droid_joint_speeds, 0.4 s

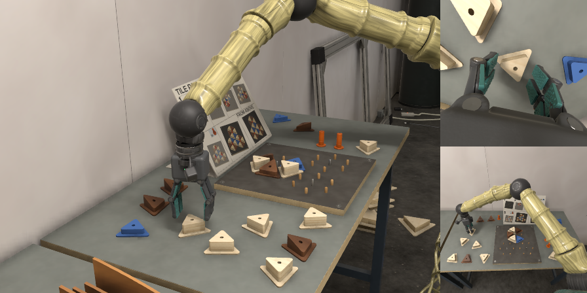R joints 114 21 35 73 -49 -59 -26, 914 -205 59, 0 0 -100, 82 -57 0, 66. Torso joints 663. Base. Camera 1254 821 625, -35 -87 -35, -92 38 -3

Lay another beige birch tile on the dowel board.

[-0.03, -0.01, -0.01, 0.00, 0.00, 0.03, 0.01, 0.41, 0.000, 0.000, 0.000, 0.000]
